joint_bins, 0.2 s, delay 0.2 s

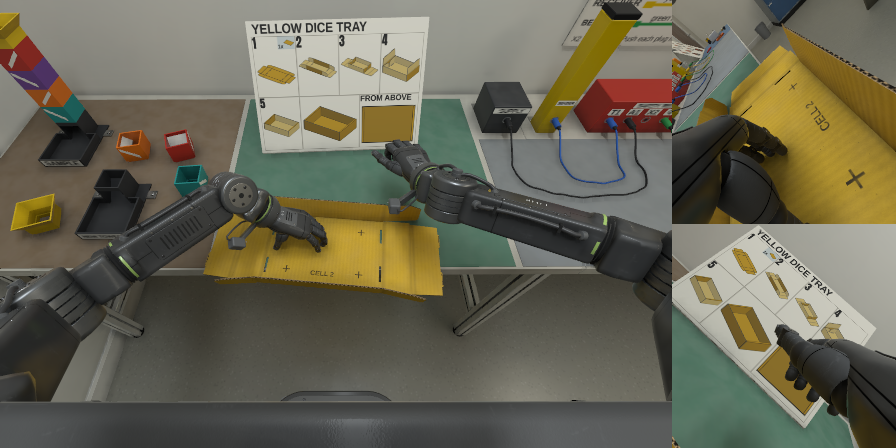R joints 53 46 -80 105 1 -45 78, 580 -124 906, 40 14 -91, 89 20 42, 0, tips 54 80 67, 19 67 88, 4 71 93, -11 66 89, -27 58 76. L joints 36 35 -57 91 78 -62 -55, 453 79 814, 1 -1 -100, 2 100 -1, 81, tips 13 11 103, 17 -80 106, 3 -90 105, -11 -90 102, -24 -88 86. Torso joints 768. Base. Head 0 57. Camera 122 0 1425, 54 0 -84, 0 -100 0

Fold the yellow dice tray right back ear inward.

128 130 126 127 119 132 135 0 128 128 128 128 128 128 128 128 128 128 128 128 128 128 128 128 128 128 128 128 128 128 253 128 128 128 128 128 128 128 128 128 128 128 128 128 128 128 128 128 128 128 128 128
